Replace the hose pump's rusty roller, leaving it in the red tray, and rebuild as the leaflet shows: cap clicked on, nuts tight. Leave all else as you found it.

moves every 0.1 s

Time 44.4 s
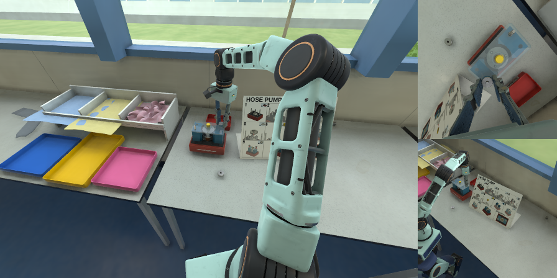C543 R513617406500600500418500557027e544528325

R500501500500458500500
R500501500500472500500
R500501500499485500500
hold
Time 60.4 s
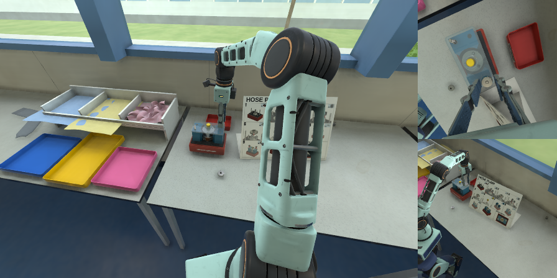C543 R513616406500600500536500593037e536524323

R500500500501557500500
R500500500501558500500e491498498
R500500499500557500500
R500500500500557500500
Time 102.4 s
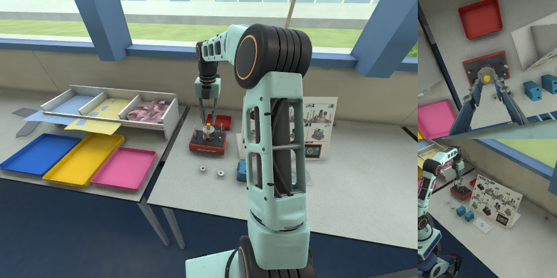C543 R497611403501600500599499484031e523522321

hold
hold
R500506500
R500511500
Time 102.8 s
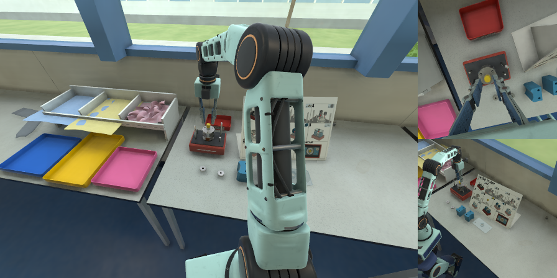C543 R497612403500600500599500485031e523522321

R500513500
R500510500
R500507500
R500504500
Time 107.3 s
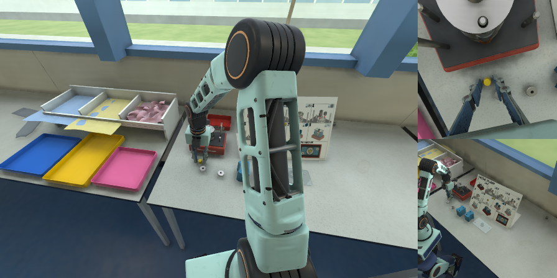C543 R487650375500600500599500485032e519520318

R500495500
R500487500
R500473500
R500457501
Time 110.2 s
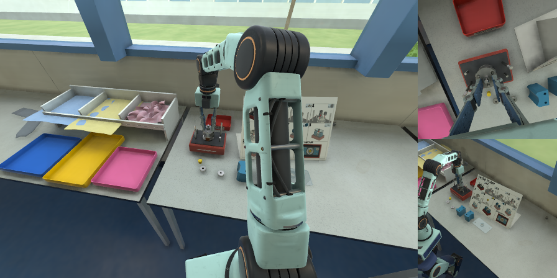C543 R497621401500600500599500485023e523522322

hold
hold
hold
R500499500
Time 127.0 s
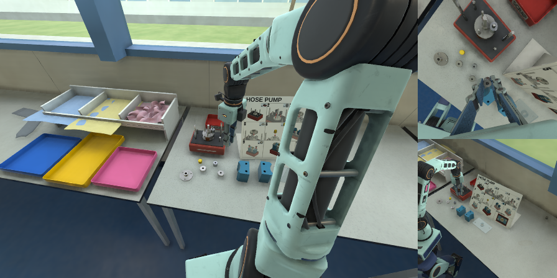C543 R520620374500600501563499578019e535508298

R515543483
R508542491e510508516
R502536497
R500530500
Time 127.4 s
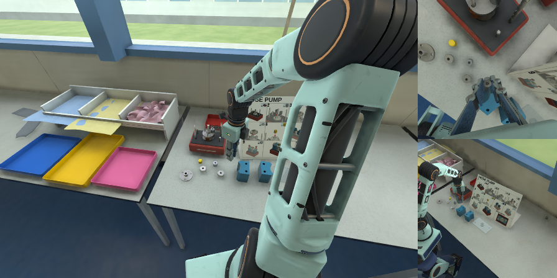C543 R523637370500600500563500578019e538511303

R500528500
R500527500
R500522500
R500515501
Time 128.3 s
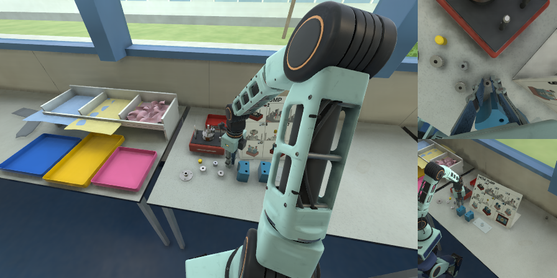C543 R523650370500600500563500578019e540516311

R500500500500500500514
hold
hold
hold
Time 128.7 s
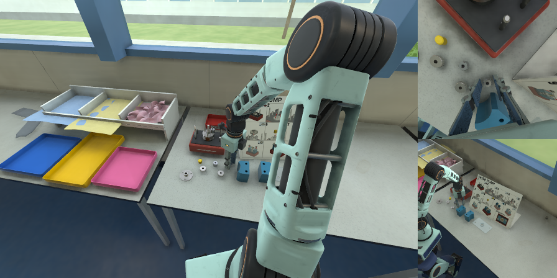C543 R523650370500600500563500578033e540516311

R500496500
R500490500
R500478500
R500465500500501500500
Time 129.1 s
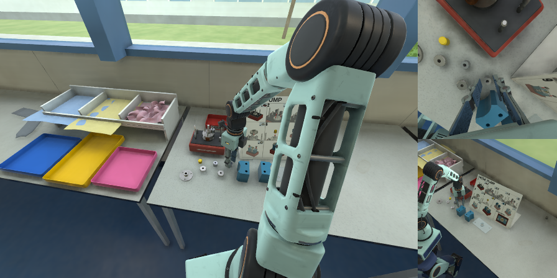C543 R523645370500600500563500578033e539514308

R498455503500506500500
R495448507500512500500
R492447512499522500500
R488450519499534501500
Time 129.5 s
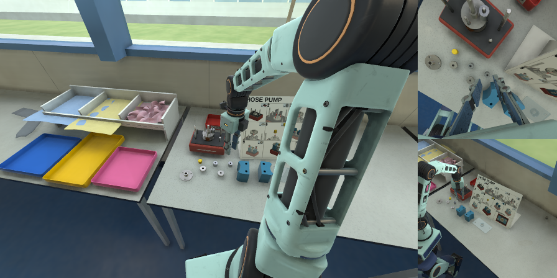C543 R521624373501600501576499565033e535509298

R484458526500543501500
R482470529500549500500
R481482531500552500500
R481490532500554500500
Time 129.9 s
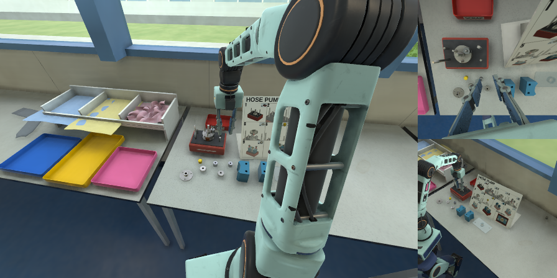C543 R514610385500600500600500501033e531510303

R482496531500554500500
R481499531501554500500
R482501530501551500500
R483503528501548500500
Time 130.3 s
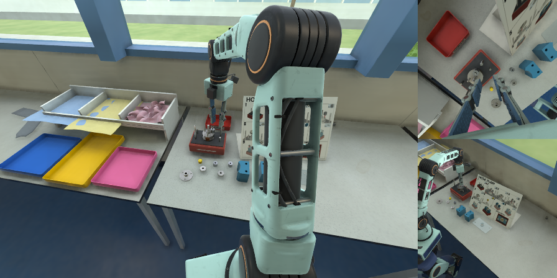C543 R506609398500600499571499430033e525517315

R487505523501539500500e490515519
R491506514501525500500
R496505507501513500500
R498503503
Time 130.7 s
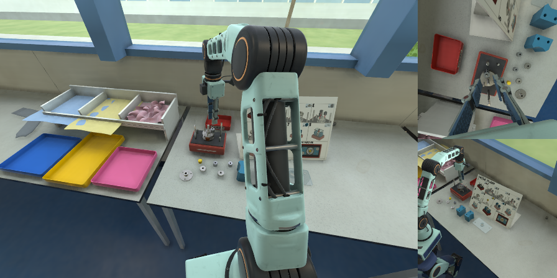C543 R502611405501600499537499407033e521522321

hold
hold
hold
R501507500
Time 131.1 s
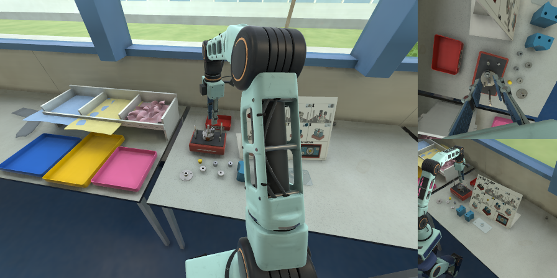C543 R502611405500600500536500407033e521522321

R502516500
R502527500
R501532501
R500527500
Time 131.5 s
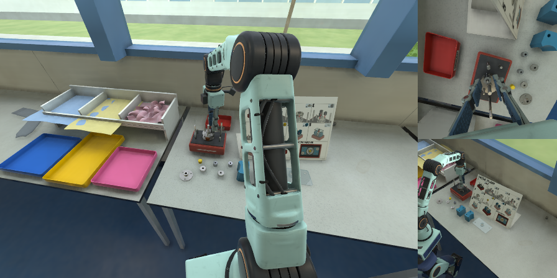C543 R503623405500600499536499407033e521524323

R500518500
R500510500
R500505500
R500502500
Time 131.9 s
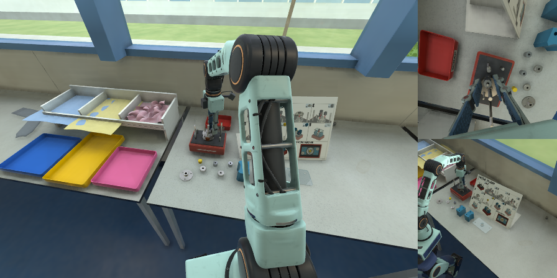C543 R503627405500600500536500407033e521525325

hold
hold
R500500500500500500476
hold
hold
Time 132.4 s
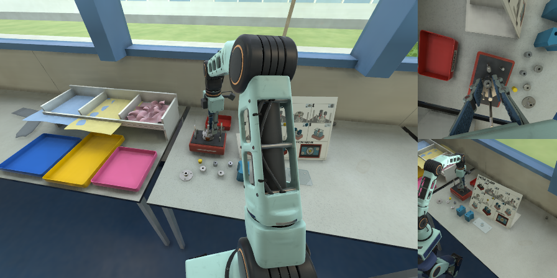C543 R503627405500600500536500407023e521525325

hold
hold
hold
R500499500
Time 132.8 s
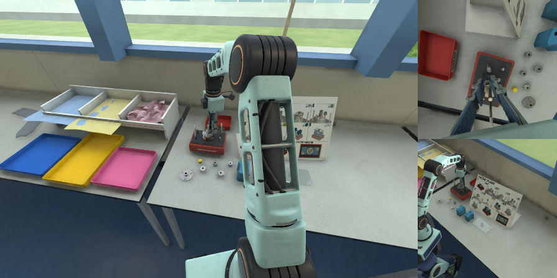C543 R503627405500600500536500407019e521525325

R500495500
R500489500
R500482499
R500475500
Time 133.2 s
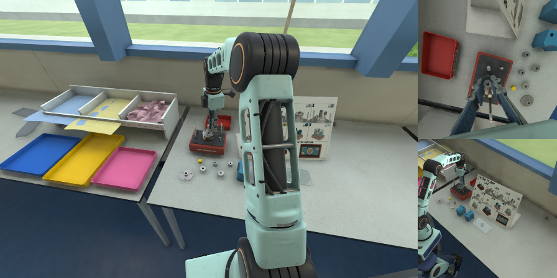C543 R503623405500600500536500407019e521524324

R500472500
R500472500
R500478500
R500486500
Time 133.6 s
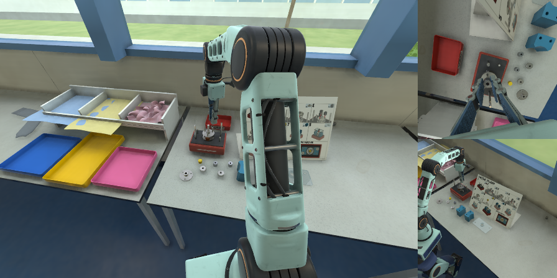C543 R503611405500600500536500407019e521522321

R500493500
hold
R500500500
hold
R499500499
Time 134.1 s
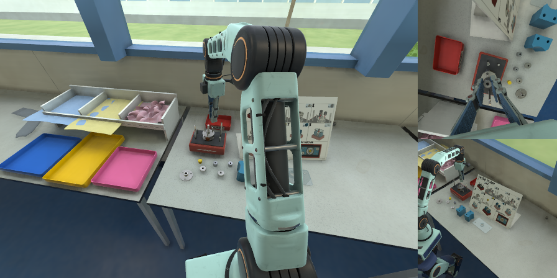C543 R502610405500600500536500407019e521522321

R495498495
R488495488
R476496477
R465500467
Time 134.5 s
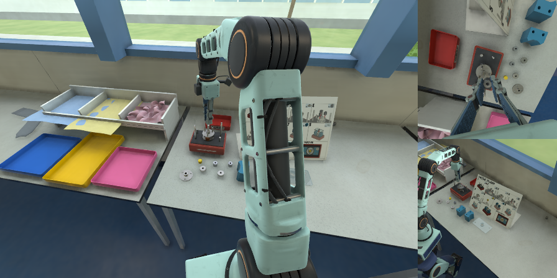C543 R495608398500600500536500407019e519519316

R459508462
R459516462
R463528465
R468539470e492499498
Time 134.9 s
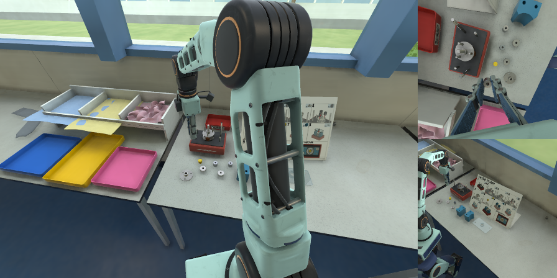C543 R478618382501600500537500407019e514514309

R476548478e492505507
R483555484
R490555491
R495551495
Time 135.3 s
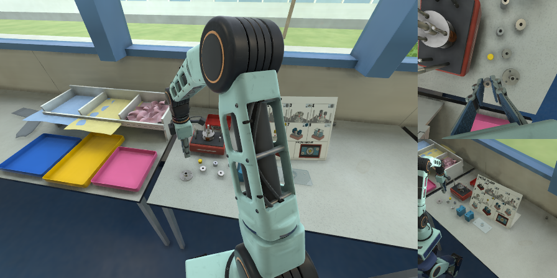C543 R472641376501600499536499407019e509518314

R498538498
R500522500
R500510500
R500505500
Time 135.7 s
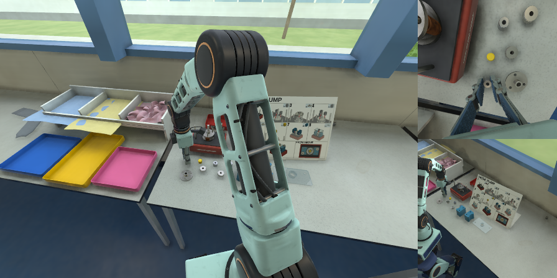C543 R471650375500600500536500407019e507522318

hold
hold
R500500501500500500514
hold
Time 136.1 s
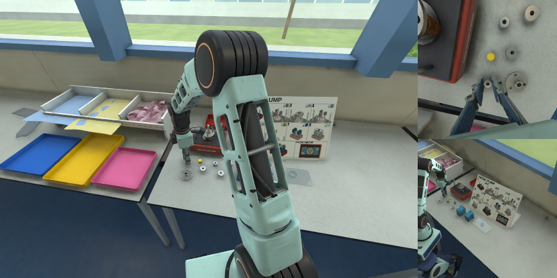C543 R471650375500600500536500407026e507523319

R500500500
hold
R500499500
R500492500
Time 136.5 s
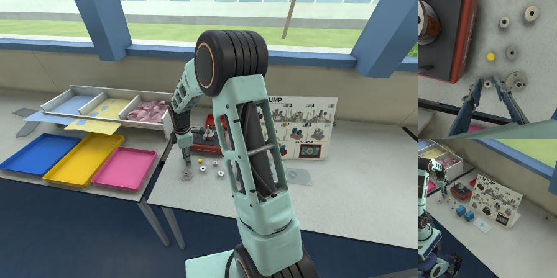C543 R471650375500600500536500407033e507523319

R500482500
R501468500
R502456501500498500500
R505448505500494500500
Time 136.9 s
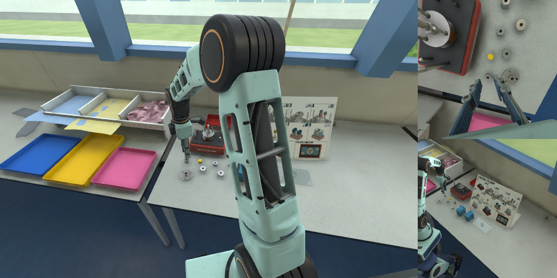C543 R472634376500600500539500408033e509518313

R509444510500489500496
R517448516499481500500
R524453524499472500500
R532466533499463500500e520505512
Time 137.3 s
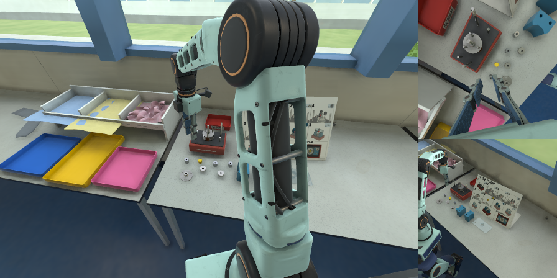C543 R480612384500600501567501426029e515514308

R537480537499457499500e521510521
R538493537499457499500
R533501533500463500500
R524506524500473500500
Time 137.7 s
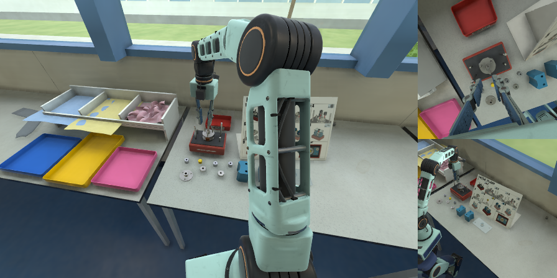C543 R495610399500600500597500475029e523519317

R514508513500484500500
R505505505501493499500
R501502502
hold
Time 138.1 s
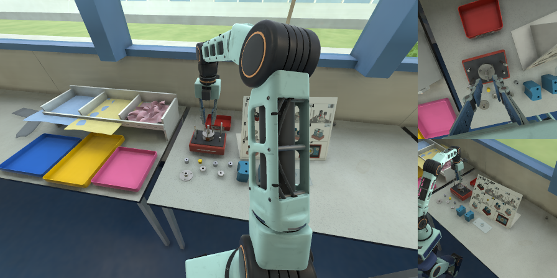C543 R497611401500600500599500485029e525521320

hold
R499507500
R499516500
R499527500
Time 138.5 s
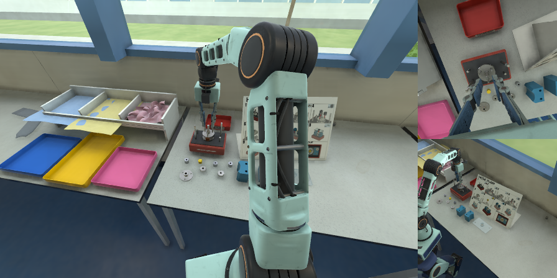C543 R497616401501600500599500485029e525521321

R500532500
R500527500
R500518500
R500510500
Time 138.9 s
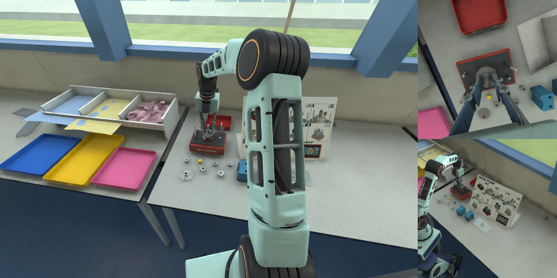C543 R497627401500600500599500485029e525524324

R500505500
hold
hold
R501500500500500500479
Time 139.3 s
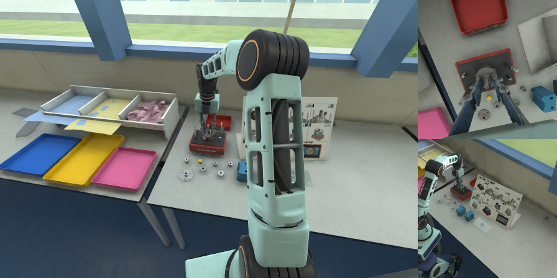C543 R497627401500600500599500485029e525524324

hold
R500500500
hold
hold
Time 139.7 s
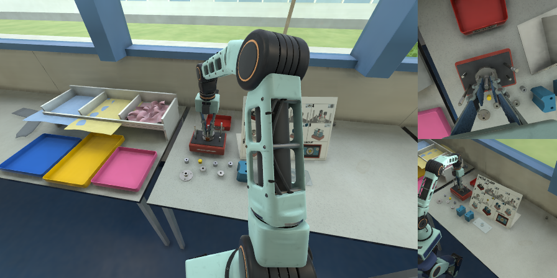C543 R497627401500600500599500485017e525524324

hold
R500499500
R500495500
R500489500
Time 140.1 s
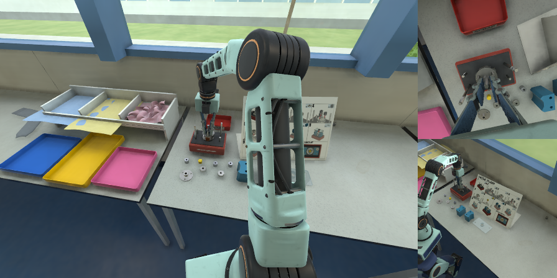C543 R497626401500600500599500485017e525524324

R500480500
R500473500
R500469500
R500470500
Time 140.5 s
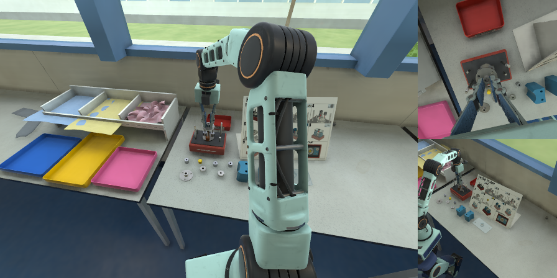C543 R497615401500600501599500484017e525522321

R500477499
R500485499
R500492500
hold
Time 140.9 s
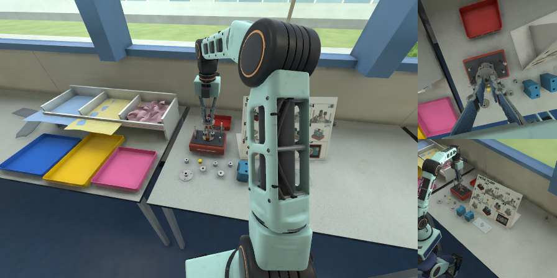C543 R497609401500600500599500485017e524520319

hold
hold
R499498493
R497496484
R495495468
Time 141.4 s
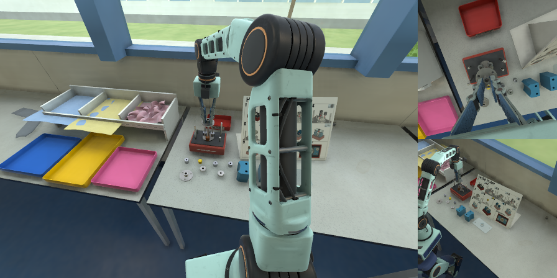C543 R496608398500600501599500485017e524518317

R494498454
R492502445
R492506442
R491513443
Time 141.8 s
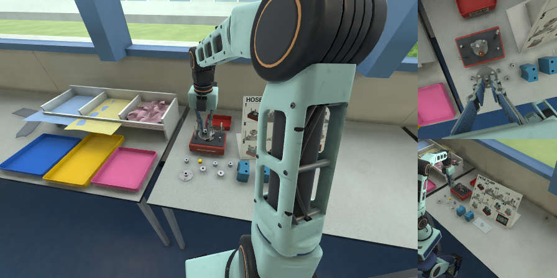C543 R493609376501600501599500485017e524508298

R492520446
R493530451498500501500
R495537458
R495546468499500500500
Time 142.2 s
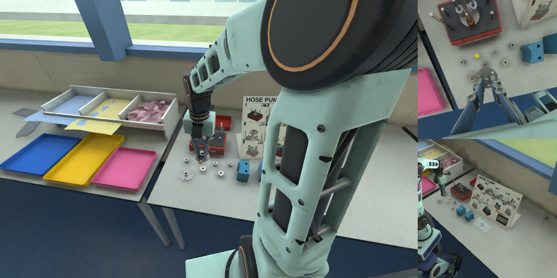C543 R490622355500600500599500485017e523505287

R496552476
R498552485e499510528
R499547492
R500534497
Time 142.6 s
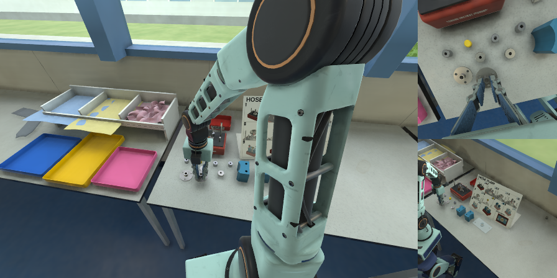C543 R489643347500600500599499485017e522508298

R500520500
R500509500
R500505500
hold
